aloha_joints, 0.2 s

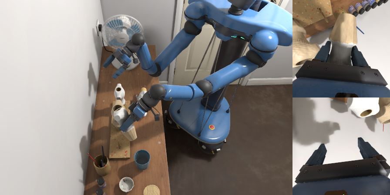R joints 10 52 112 -2 -107 0, 690 -328 271, 82 -18 -54, 21 98 0, 94. L joints -18 75 48 0 -71 -49, 863 -40 230, 75 -24 -62, 65 48 60, 61. Torso joints 428. Camera 1206 416 1141, -46 -42 -78, -68 73 0
[-0.318, 1.304, 0.830, -0.008, -1.231, -0.854, 0.65, 0.170, 0.909, 1.950, -0.035, -1.864, 0.009, 1.00, 0.428]

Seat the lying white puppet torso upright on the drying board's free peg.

[-0.308, 1.292, 0.807, 0.052, -1.105, -0.672, 0.54, 0.170, 0.909, 1.951, -0.035, -1.864, 0.009, 1.00, 0.428]
